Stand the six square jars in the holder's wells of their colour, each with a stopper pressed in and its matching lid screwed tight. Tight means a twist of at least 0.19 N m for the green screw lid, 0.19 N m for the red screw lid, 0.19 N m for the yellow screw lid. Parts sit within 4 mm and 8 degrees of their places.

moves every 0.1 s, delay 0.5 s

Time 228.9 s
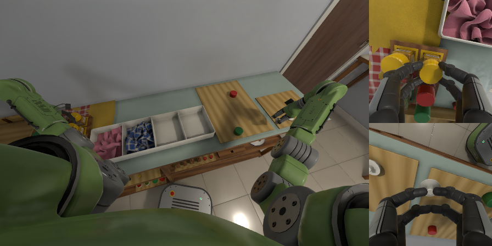C558 R636649351487598518418500443008t518488630i518512630m482506627r482494628e594604283 L350641332500600500522500402029t519523646i518478646m482477646r482524646e409595285 E509557

Re500496501 L500501500500558500500e500503501
L499500500500558500500
L499501500500559500500e501499501
L500501499500558500500e501503501
L500501499500558500500e500502500
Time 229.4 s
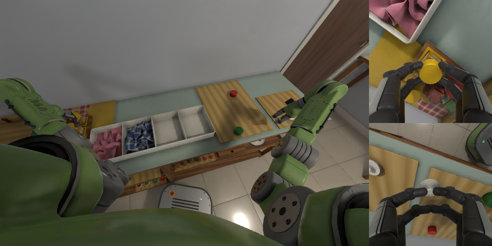C558 R636648351487598518418500443008t518488630i518512630m482506627r482494628e594603283 L350640332500600500423500437029t519523646i518477646m482477646r482524646e410591285 E509557

L500501500501558500500e500501500
L500501500500557500500e501502501
L500501499500547500500
L500500499500535500500
L501500500500530500500
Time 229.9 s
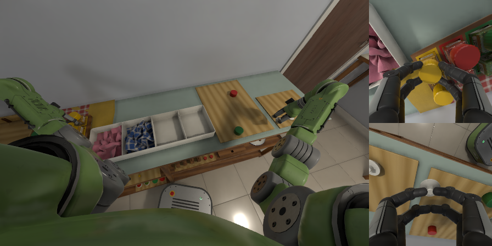C558 R636647351487598518418500443008t518488630i518512630m482506627r482494628e594602283 L350640332500600500408500540029t519522645i518477645m482477646r482524646e410591285 E509557

L501500500500530500500
L501500499500529500500
L500500499500528500500
L500500499501523500500
L500499499500493500500t497493497i500518494
